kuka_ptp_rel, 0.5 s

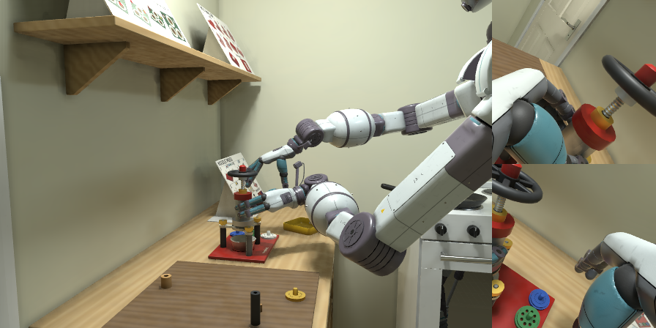R joints 82 65 -75 107 49 -46 41, 757 -315 195, 17 4 -98, 96 22 17, 119, tips 21 -14 152, 30 130 154, 6 130 154. L joints 55 -3 -63 80 -43 -103 161, 773 -132 155, 94 -4 -35, -4 -100 0, 42, tips 20 -26 153, 29 -88 155, 6 -89 154. Torso joints 519. Base. Camera 282 1089 457, 37 -92 -12, -93 -37 -1

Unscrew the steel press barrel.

R: PTP_REL {A1 -0.04, A2 -0.14, A3 -0.06, A4 -0.32, A5 0.14, A6 0.13, A7 -0.17}
L: PTP_REL {A1 0.77, A2 0.37, A3 -1.55, A4 -1.01, A5 1.61, A6 -0.25, A7 1.70}
L: GRIP(29.5)
L: SET_thumb({thumb_x -8.2, thumb_y 35.0, thumb_z 10.1})
L: SET_index({index_x -1.0, index_y -24.3, index_z 6.9})
L: SET_middle({middle_x -0.9, middle_y -12.0, middle_z 3.0})
